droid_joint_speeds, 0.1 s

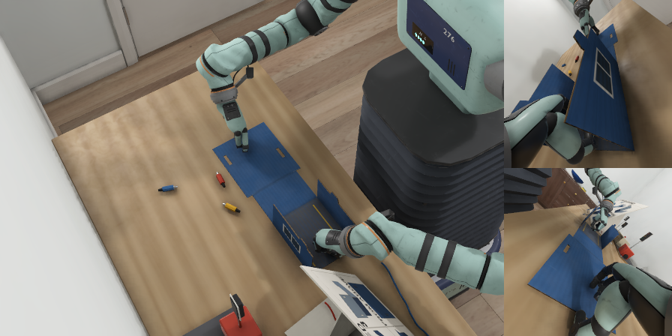R joints 20 28 -4 92 100 -100 -35, 445 -213 760, 2 12 -99, 21 97 12, 25, tips 13 13 90, 13 65 92, 5 36 62. L joints 29 49 -45 111 64 -60 18, 420 140 759, 0 -1 -100, -62 79 0, 0, tips 13 -35 89, 16 -41 91, 5 -38 52. Torso joints 236. Base. Camera 789 635 2042, -22 -50 -84, -88 48 -6

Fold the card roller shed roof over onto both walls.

[0.01, 0.00, -0.01, 0.01, 0.00, 0.00, 0.02, 0.69, 0.010, -0.001, 0.001, 0.000, 0.000, 0.000, 0.000, 0.000, 0.000, 0.02, -0.01, 0.00, -0.03, 0.01, 0.00, -0.01, 1.00, 0.000, 0.000, 0.000, 0.000, 0.000, 0.000, 0.000, 0.000, 0.000, 0.000, 0.000, 0.000, 0.00]
